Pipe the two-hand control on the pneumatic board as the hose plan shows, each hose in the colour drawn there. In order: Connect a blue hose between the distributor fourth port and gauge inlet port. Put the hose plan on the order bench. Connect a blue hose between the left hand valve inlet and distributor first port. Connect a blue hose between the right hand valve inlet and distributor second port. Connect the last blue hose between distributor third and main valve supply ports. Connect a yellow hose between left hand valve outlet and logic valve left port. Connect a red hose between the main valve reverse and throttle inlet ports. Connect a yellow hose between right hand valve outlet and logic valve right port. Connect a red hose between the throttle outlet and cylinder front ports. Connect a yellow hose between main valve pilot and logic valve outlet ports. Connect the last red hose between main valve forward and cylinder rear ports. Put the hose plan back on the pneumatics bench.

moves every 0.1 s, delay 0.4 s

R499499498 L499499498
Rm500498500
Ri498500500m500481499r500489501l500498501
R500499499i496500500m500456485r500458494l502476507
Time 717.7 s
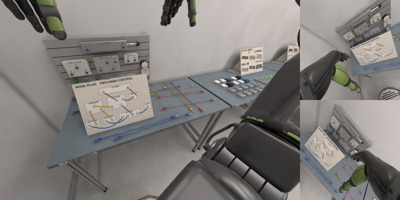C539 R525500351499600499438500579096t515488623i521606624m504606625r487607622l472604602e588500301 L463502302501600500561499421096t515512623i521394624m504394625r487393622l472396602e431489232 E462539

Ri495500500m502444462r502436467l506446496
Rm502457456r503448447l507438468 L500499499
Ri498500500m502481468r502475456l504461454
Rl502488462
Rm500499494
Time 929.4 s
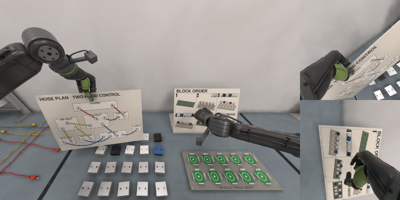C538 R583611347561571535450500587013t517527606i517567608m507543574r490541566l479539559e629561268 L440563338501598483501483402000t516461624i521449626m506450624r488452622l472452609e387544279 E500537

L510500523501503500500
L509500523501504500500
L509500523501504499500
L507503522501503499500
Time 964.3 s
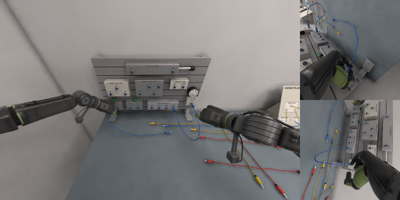C538 R574592331541571557419500559013t517527606i517567608m507543574r490541566l479539559e637555248 L435615372475571566408462505003t518467607i519442608m506455563r490457556l478458551e388552281 E500537

L500499503t500487493i502515491
L500499503t500485492i500516489
L500499504t501483491i503518488
L499498504
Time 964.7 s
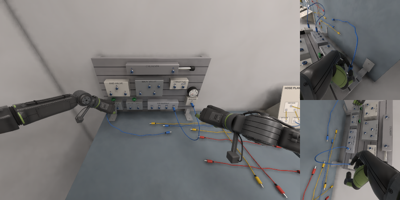C538 R574592331541571557419500559013t517527606i517567608m507543574r490541566l479539559e637555248 L435615373475571566408462505003t518467606i519442608m506455563r490457556l478458551e388552282 E500537

L499498504
L499498505
L499498505
L499498506
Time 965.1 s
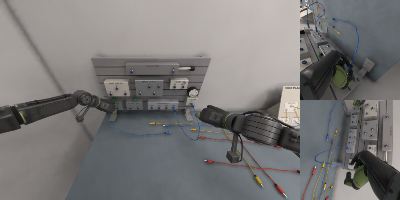C538 R574592331541571557419500559013t517527606i517567608m507543574r490541566l479539559e636555249 L435615374475571566408462505002t518466606i519443608m506455563r490457556l478458551e388552283 E500537

hold
L499498506
L499499506
hold
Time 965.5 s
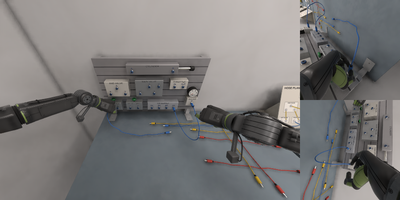C537 R574592332541571557419500559013t517527606i517567608m507543574r490541566l479539559e636555249 L435615375475571566408462505002t519467607i518443607m506455563r490457556l478458551e389553284 E500537

hold
hold
L499498503
L499498502
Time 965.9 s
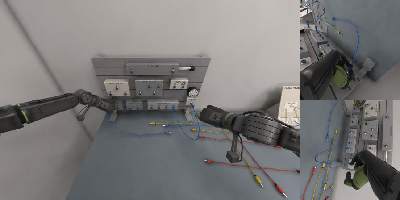C538 R574592331541571557419500559013t517527606i517567608m507543574r490541566l479539559e636555249 L435615376475571566408462505002t519467607i518443607m506455563r490457556l478458551e389553284 E500537

L499498501
hold
L499498500
L499498499
Lt499483490
L499498498
